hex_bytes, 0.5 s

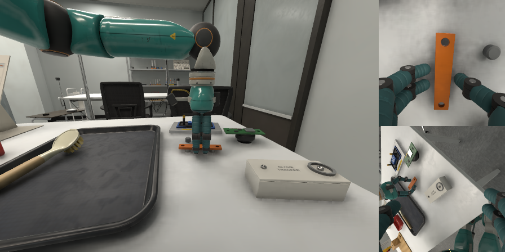R 369 -37 128, -47 77 44, 56 64 -52, 109, tips 0 -64 145, 12 63 146, -12 62 147. L 29 152 333, 0 100 0, 6 0 100, 31, tips 0 25 145, 12 -23 147, -12 -23 147. Base. Head 22 17. Camera 923, 0 29 96, 100 0 0

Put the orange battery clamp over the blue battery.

8008008008008008002118008008008008008008008008007FF80C802800800800D428007D97FC8008327FF8008367FE800800800800800
